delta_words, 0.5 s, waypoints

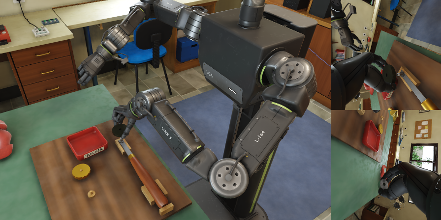R -298 571 894, -68 72 14, -21 0 -98, 21, tips 13 22 104, 20 56 106, 5 55 105, -8 36 47, -18 35 43. L -139 634 691, -41 89 -20, 43 0 -90, 48, tips 13 -9 104, 20 -70 105, 5 -70 105, -9 -35 47, -18 -35 43. Base. Camera 723, 1 62 78, 100 -1 0

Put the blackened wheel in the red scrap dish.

R right 0 tipaway 0 close 15t501510497i499493498m499497499r500500500l501498502 L left 4 up 2 close 15t499481497i499509499m500512497r501501501l500500500 B500500500
